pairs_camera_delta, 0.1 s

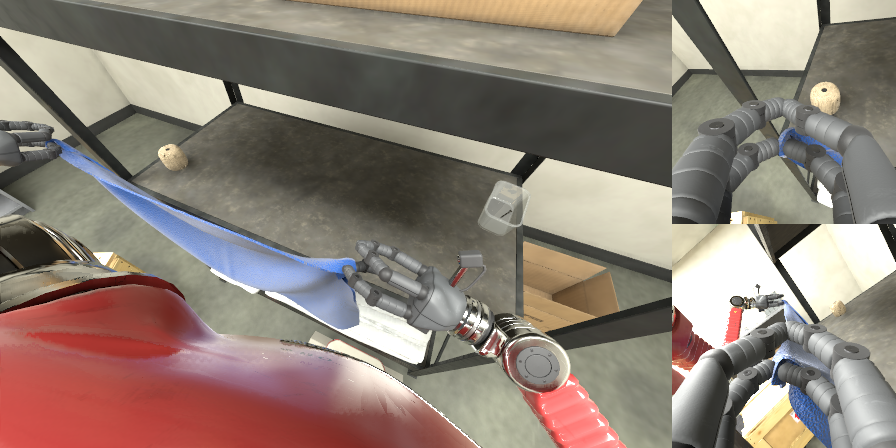R 37 53 350, -86 -47 19, 35 -28 89, 0, tips 18 -2 147, 18 6 149, -18 2 143, -18 -14 149. L -655 -196 527, -4 -47 88, 95 24 17, 0, tips 18 4 146, 18 -5 148, -18 -10 144, -18 7 143. Head 25 54. Camera 1437, 0 -58 -81

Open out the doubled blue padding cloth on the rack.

R: position x=+30 y=+23 z=+27 rotation rx=-4.5 ry=+4.4 rz=-0.7 thumb thumb_x=+0 thumb_y=+32 thumb_z=-23 index index_x=+0 index_y=-47 index_z=-39 middle middle_x=+0 middle_y=-35 middle_z=-27 ring ring_x=+0 ring_y=+48 ring_z=-36 | L: position x=+32 y=+21 z=+30 rotation rx=-0.5 ry=+2.1 rz=+0.3 thumb thumb_x=+0 thumb_y=-31 thumb_z=-22 index index_x=+0 index_y=+45 index_z=-38 middle middle_x=+0 middle_y=+36 middle_z=-25 ring ring_x=+0 ring_y=-35 ring_z=-25
